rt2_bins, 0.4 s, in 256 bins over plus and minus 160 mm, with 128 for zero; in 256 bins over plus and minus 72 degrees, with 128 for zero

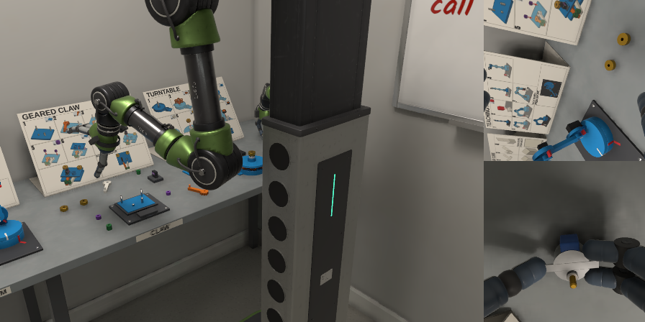R 619 -525 14, 0 0 -100, -96 27 0, 28, tips 0 -23 129, 12 22 131, -12 22 131. L 464 340 222, 80 21 -56, -54 -14 -83, 126, tips 0 75 145, 12 -74 147, -12 -74 147. Base. Camera -733 751 692, 70 -59 -39, -65 -76 -1

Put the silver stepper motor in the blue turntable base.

0 128 129 140 128 128 128 228 128 128 128 128 128 128 128 128 128 128 128 128 128 128 128 0 128 128 128 128 128 128 128 128 128 128 128 128
